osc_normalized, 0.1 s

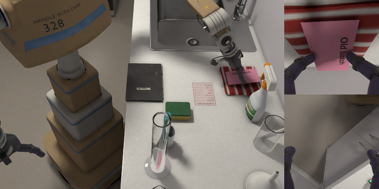R 454 -427 1107, 0 0 -100, 0 100 0, 126, tips 0 -74 146, 0 74 147. L 612 459 952, 38 39 -84, -71 70 0, 55, tips 0 35 146, 0 -37 147. Camera 913 -405 1805, -46 44 -77, 69 72 0

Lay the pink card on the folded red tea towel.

[0.000, 0.000, 0.000, 0.000, 0.000, 0.000, -1.00, 0.000, 0.000, 0.000, 0.000, 0.000, 0.000, -0.003, 0.000, -0.014, 0.000, 0.000, 0.000, 0.36, 0.000, 0.000, 0.000, 0.000, 0.000, 0.000]
